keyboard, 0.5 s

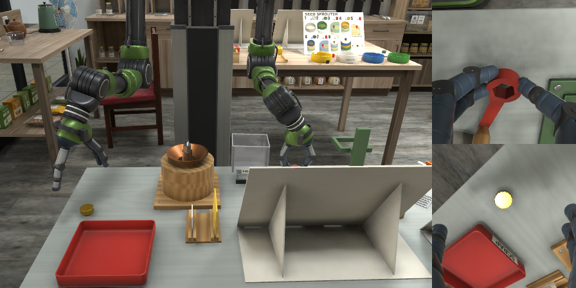R -348 487 842, 0 100 0, 53 0 85, 126, tips 0 -75 146, 12 74 147, -12 74 147. L 268 582 1058, 0 100 0, 100 0 -7, 22, tips 0 21 144, 12 -15 145, -12 -22 145. Base. Camera 1356, 1 43 90, 100 -1 0

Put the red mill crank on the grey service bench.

L> d1 f14 x15
